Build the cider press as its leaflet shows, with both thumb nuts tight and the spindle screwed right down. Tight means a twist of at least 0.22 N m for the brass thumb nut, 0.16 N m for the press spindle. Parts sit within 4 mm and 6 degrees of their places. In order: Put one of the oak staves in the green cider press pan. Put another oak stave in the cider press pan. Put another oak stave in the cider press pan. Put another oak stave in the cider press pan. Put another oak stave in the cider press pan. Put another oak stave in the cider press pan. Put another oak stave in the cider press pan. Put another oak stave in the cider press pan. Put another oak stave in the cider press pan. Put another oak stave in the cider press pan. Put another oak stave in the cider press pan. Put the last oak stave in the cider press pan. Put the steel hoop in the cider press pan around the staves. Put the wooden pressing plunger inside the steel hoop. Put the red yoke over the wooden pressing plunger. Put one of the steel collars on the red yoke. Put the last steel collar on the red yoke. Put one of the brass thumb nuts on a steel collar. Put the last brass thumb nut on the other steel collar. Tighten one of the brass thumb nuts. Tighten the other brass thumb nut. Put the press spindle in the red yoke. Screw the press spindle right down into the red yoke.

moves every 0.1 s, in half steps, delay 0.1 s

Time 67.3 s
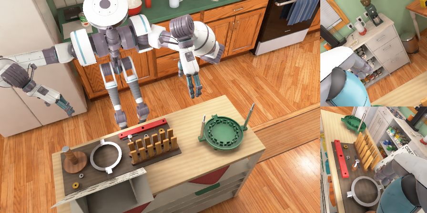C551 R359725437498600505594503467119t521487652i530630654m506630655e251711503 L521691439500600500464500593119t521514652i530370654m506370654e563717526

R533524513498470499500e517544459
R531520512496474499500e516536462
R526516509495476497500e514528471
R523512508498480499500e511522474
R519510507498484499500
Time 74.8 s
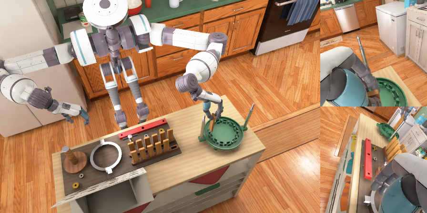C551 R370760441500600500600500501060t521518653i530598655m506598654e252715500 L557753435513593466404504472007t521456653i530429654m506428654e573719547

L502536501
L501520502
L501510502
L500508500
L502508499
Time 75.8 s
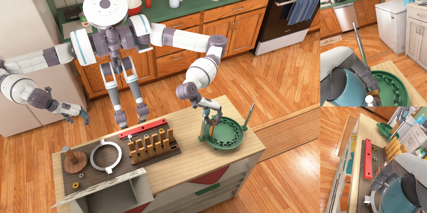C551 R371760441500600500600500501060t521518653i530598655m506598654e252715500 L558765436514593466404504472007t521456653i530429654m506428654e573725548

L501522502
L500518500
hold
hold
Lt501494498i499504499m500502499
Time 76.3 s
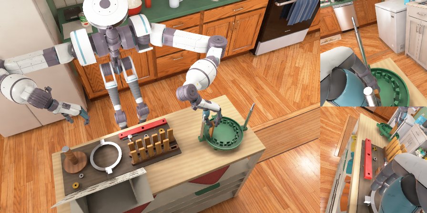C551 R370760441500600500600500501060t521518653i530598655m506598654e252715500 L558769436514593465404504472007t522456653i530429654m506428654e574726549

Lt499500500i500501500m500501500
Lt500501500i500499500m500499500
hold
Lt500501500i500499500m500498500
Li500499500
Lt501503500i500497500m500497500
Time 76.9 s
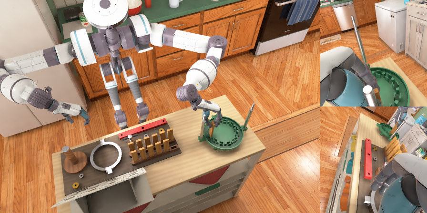C551 R371760441500600500600500501060t521518653i530598655m506598654e252715500 L558770436513593465404504473011t521457653i530427654m505426654e574727549

hold
Lt501504500
hold
L497498497t501506500i500498500m500498500
L497494497t501508500i500496500m500496500
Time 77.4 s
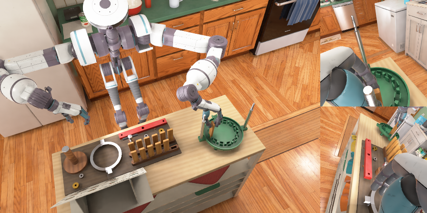C551 R371760441500600500600500501060t521518653i530598655m506598654e252715500 L558770436513593465404503473016t521460653i530424654m505423654e574727549

L496472495502500499500t501509500i500496500e497482490
L494440495502502499500i500497500e500468494
L496400493503510497500t501505501m500499500e501456498
L495372491507522496500t502505501e500446500
L497350490511532495500t502504501e500432506
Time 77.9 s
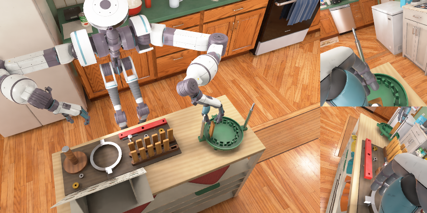C551 R371760441499600500600501501060t521518653i530598655m506598654e252716500 L558757435512593466403505478028t521468653i530420654m505419654e574722549

L499350498512536497500t501499500i500499500e500432513
Re500502500 L496362501510536497500t500497500e500444515
L490378501508534498500t499496500e500452508
L463416501510534497500t499497500e495468497
L426446497507534496500e492472488
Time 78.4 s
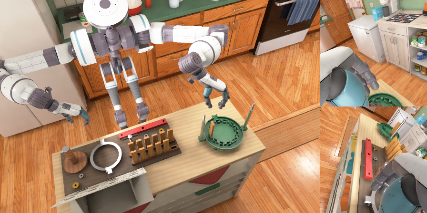C551 R371760442500600500600500501060t521518653i530598655m506598654e252716500 L556723435506596472401508508028t522467653i530419654m505419654e574707551

L392482494509534495500e488478474
L371492492510536497500
L361498482510538497500e475468449
L359502468510538497500e468458441
L364504450510538497500e460462426
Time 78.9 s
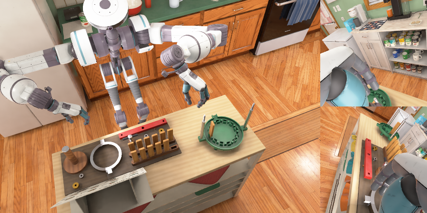C551 R371760441499600500600501501060t521518653i530598655m506598654e252716500 L526718433502598478409510539027t521466653i530419654m505419654e570701544

L370504434510538499500e452472414
L382504426510538499500
L397508428510536497500
L422532442508534498500
L453562460508532498500
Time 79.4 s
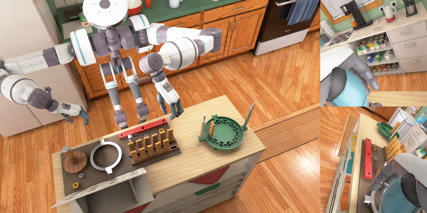C551 R370760441499600500600501501060t521518653i530598655m506598654e252716500 L497720417499599488426508567027t521466653i530419654m505419654e558694524

L481598478508534500500
L497624488508536500500
L505638494508536498500
L506642498508536498500e526576524
L503630503508532498500e521564523
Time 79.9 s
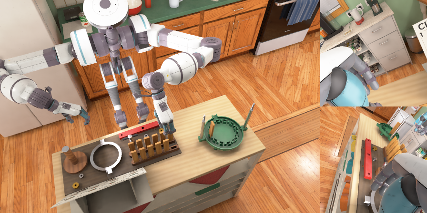C551 R371760441500600500600500501060t521518653i530598655m506598654e252716500 L492746413500600496450503587027t521466653i530419654m505419654e558707520

L502606506506526500500e516550520
L501568504502516501500e511532516
L502532501
hold
L502502499500500500500
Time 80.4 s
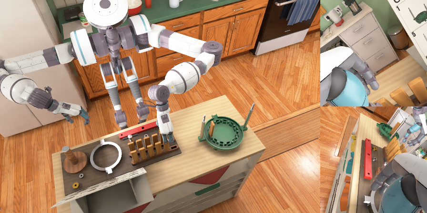C551 R371760441500600500600500501060t521518653i530598655m506598654e252715500 L492765414500600500465500594027t521466653i530419654m505419654e562718524

hold
hold
L500524500
L500548500t500499500i500501500m500501500
L499560502t500496500i500504500m500504500
L501550502
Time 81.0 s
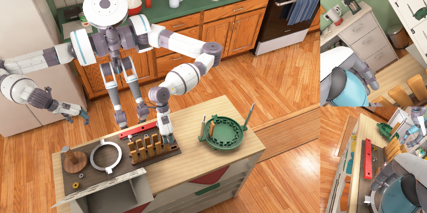C551 R370760441500600500600500501060t521518653i530598655m506598654e252716500 L492770414500600500465500594026t521466653i530419654m505419654e562720524

L500532500t500496500i500504500m500504500
L500516500t500496500i500504500m500505500
Li500504500e499494498
Lt500496500i500504500m500505500
Lt500496500i500504500m500505500
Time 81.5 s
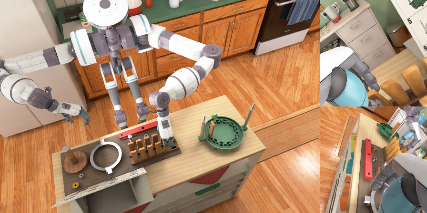C551 R371760441500600500600500501060t521518653i530598655m506598654e252716500 L492777414500600500465500594014t522460653i530425654m505426654e562724524

Li500504500m500505500
L500500500t500501500i500505500m501500500
L500482500t500496499i500501499m501501499
L502452499t501490497i499503498m500502498
L502414501500506500500t501484495i499505497m500505498e504460507
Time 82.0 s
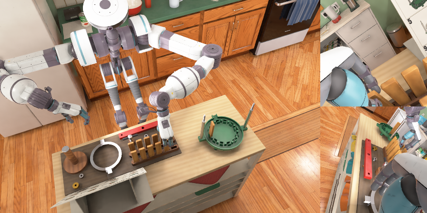C551 R371760441500600500600500501060t521518653i530598655m506598654e252716500 L492776414500600500465500594010t522459654i530429655m506429655e562723524

L501386502500518500500i499508497e505448511
L511376501500530500500e511446522
L530382497500538500500e515460531
L562406492498542501500t501488497e521474542
L590436486499544502500e524494547
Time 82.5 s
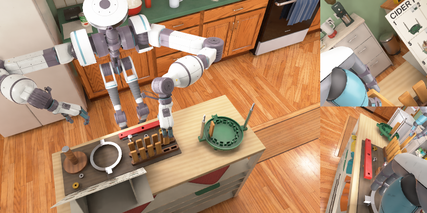C551 R370760441500600500600500501060t521518653i530598655m506598654e252716500 L495750414501600500482500598007t522456653i529428654m506429654e564712528

L612466484499542502500e524506547
L621486487501540502500e524518547
L627496498498538501500e522520548
L629504514498538501500e523526550
L632498532498538501500e522518554
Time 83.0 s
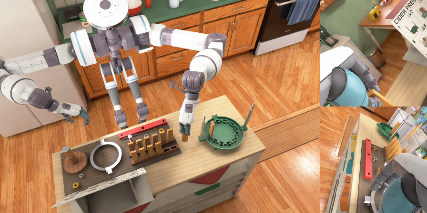C551 R371760441500600500600500501060t521518653i530598655m506598654e252716500 L521741411500600499518501598007t522456653i529428654m506429655e570714539

L627506550500536500500e521522550
L620502554500538500500e517518551
L613522552500540500500e512524534
L595546541500542500500e506528521
L566580533502540499500e503538510
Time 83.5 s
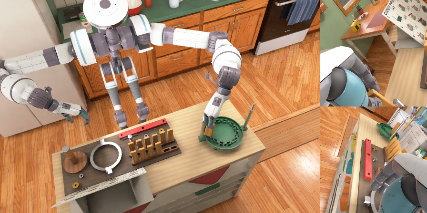C551 R371759441500600500600500501060t521518653i530598655m506598654e252715500 L552742422499600497549503587007t522456653i529428654m506429655e575719552

L536592523502534499500e501536502
L514584513502522499500e499532498
L504554505500512500500e499520498
L497526503
hold
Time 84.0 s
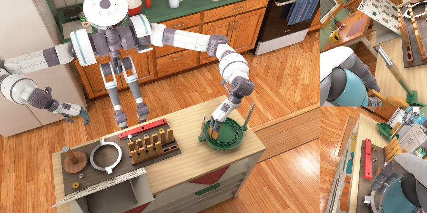C551 R371760441500600500600500501060t521518653i530598655m506598654e252716500 L562760427498600498569503572007t522456653i529428654m506429655e575727554

hold
L500500500502500499500
hold
hold
L502500499497506497500
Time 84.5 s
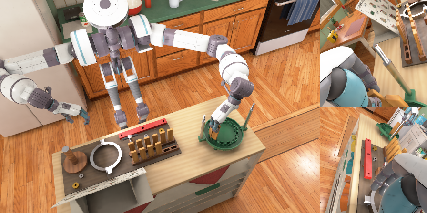C551 R371760441500600500600500501060t521518653i530598655m506598654e252716500 L561761427498600498570502572007t522456653i529428654m506429655e575727553

L502500499496510495500
L502502499496510495500
L501504498499504498500
L504506499
L502508499
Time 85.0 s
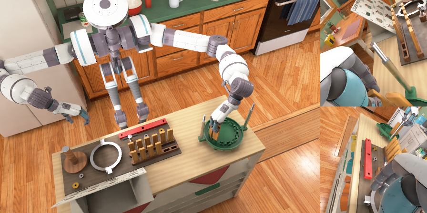C551 R371760441500600500600500501060t521518653i530598655m506598654e252716500 L562762427501600496573502568007t522456653i529428654m506429655e575727553

L502510501
L500510500
L502512499
L500516500
L500520500
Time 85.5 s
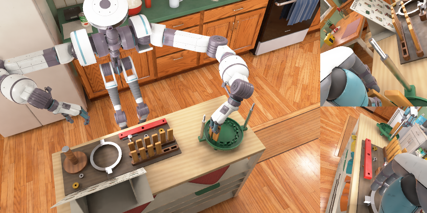C551 R371760441500600500600500501060t521518653i530598655m506598654e252716500 L562764427501600497573502568007t522456653i529428654m506429655e575728553

L500520500
L500520500
L498516499
L498510499
hold
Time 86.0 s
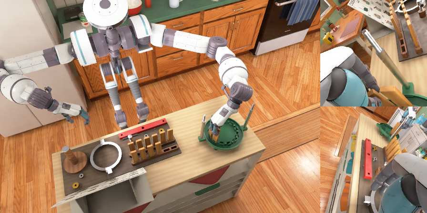C551 R371760441500600500600500501060t521518653i530598655m506598654e252716500 L562769427501600497573502568007t522456653i529428654m506429655e575731553

hold
Lt500491497i500506498m500504498
L500502500t500497499i500502499m500501499
Lt500501500i500499500m500499500
hold
Lt500501500i500499500m500499500
Li500499500m500499500
Lt500503500i500497500m500497500
Lt500504500i500496500m500496500
Li500497500m500496500
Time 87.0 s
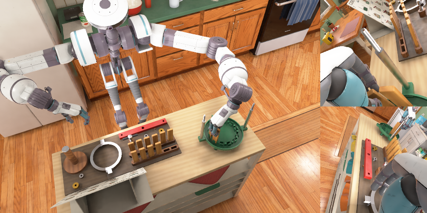C551 R371760441500600500600500501060t521518653i530598655m506598654e252716500 L562770426501600497573502568012t521459653i529426654m506427655e575731553

Lm500497500
Lm500498500
L500496500t500503500i500496500m500496500
L502488499m500496500
L502458501t500503500e501480502
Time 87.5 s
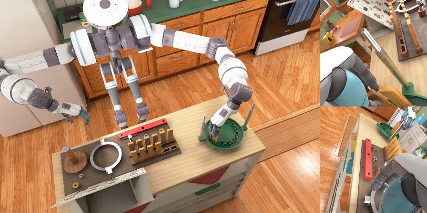C551 R371760441500600500600500501060t521518653i530598655m506598654e252716500 L562769426501600497573502568020t521462653i529422654m506422655e575731553

L498432501500496500500e501468498
L486424489500484500500
L467444474500472500500
L442472452500464500500
L422496433500460500500e490488465
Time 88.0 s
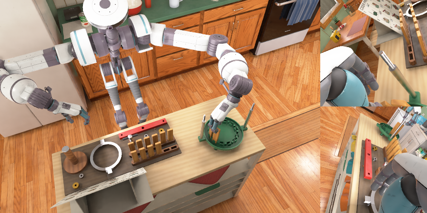C551 R371760442500600500600500501060t521518653i530598655m506598654e252716500 L560756424501600497566502575026t521465653i529419654m506419655e575725552

L405516418501458502500e483490449
L395522412501456502500e477488436
L386522419500452500500
L380518431500450500500
L371514457498450501500
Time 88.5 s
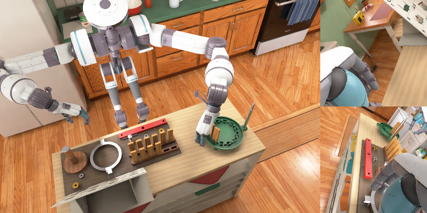C551 R371760441499600500600501501060t521518653i530598655m506598654e252716500 L536758406501600500534500594026t521465653i529419654m506419655e570722539

L363516482498450499500e475484451
L362520512498450499500e477484459
L363518530500452500500e474488455
L369518537500454500500e471494452
L377518534500458500500e461498439
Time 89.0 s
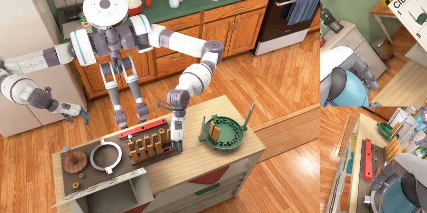C551 R371760441499600500600501501060t521518653i530598655m506598654e252716500 L503762403500600499491501600026t521465653i529419654m506419655e563719526

L400514527500464500500e463496444
L428510519502474499500e467496453
L464504511502486499500e479496473
L487504504e493500490
hold
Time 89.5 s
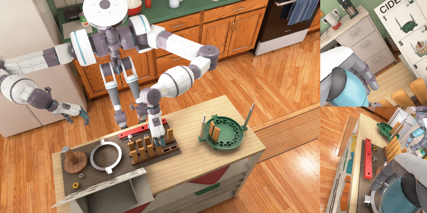C551 R370760441500600500600500501060t521518653i530598655m506598654e252716500 L481765409500600499465501594026t521465653i529419654m506419655e556718515

hold
hold
L501524502
L502548501t500498500m500502500
L503560503t500494500i500503500m500505500
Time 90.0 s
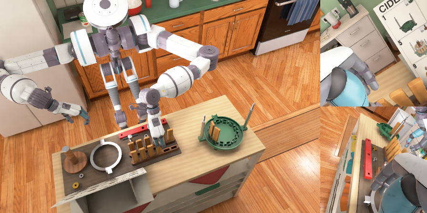C551 R370760441500600500600500501060t521518653i530598655m506598654e252716500 L481766409500600499465501593026t521465653i529419654m506419655e556719515

L504550501m500505500e504520505
L501532502t500495500i500503501m500505500
L498516501t500496500i500504500m500505500
Lt500496500i500504500m500505500
Lt500496500i500506500m500505500
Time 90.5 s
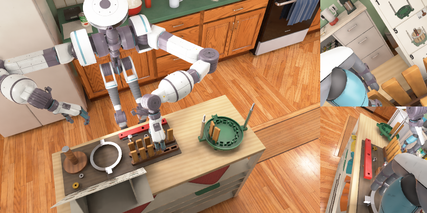C551 R371760441500600500600500501060t521518653i530598655m506598654e252716500 L482777410500600500465500593015t521459653i529422655m506425655e556724515

Lt500496500m500506500
Lt500501500i500505500m500500499
Lt500498499i500501499m500502499
L500482500t501492497i500504498m500503498
L500446500t501486496i500506498m500505499
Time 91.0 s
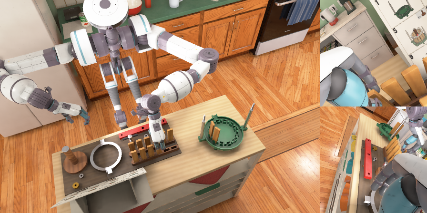C551 R371760441500600500600500501060t521518653i530598655m506598654e252716500 L482777410500600500465500594010t521458654i529428655m506428655e556724515

R500500500 L505416494500502500500t501484495i500509497m501506498e500460500
L515412487501508502500e504458505
L542432471500514500500e508466512
L574462453500516500500e514486521
L600480437500518500500m500506497e514498521
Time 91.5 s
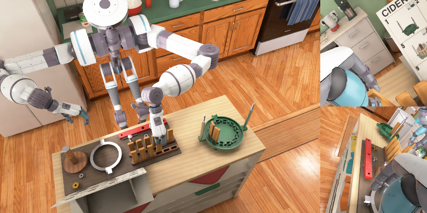C551 R370760441500600500600500501060t521518653i530598655m506598654e252716500 L485761407500600500469500595007t522456653i530428654m506429655e557716516

L618490432500518500500e514506519
L624488432498518501500e510508514
L622490439498520501500e507508510
L624492455496522501500e511508516
L634492479496522499500e519510528
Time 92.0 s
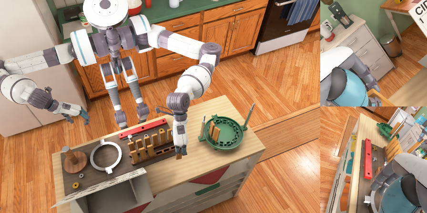C551 R371760441500600500600500501060t521518653i530598655m506598654e252716500 L512756391500600500485500599007t522456653i530428654m506429655e559717520

L639488513498522499500e531510549
L633484548498522501500e542510571
L620486575498522501500e548508584
L611482592498520501500e548510599
L603488601500520500500e543508602
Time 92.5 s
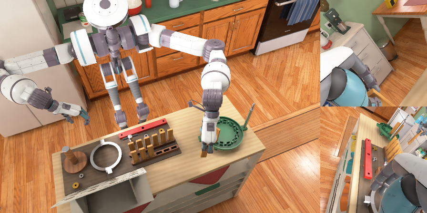C551 R371760441500600500600500501060t521518653i530598655m506598654e252716500 L545753396500600499505501600007t522456653i530428654m506429655e567718533

L599490602500520500500e537510597
L589504590500518500500e529510585
L573520570502516499500
L548534542502514501500
L521550521502510501500
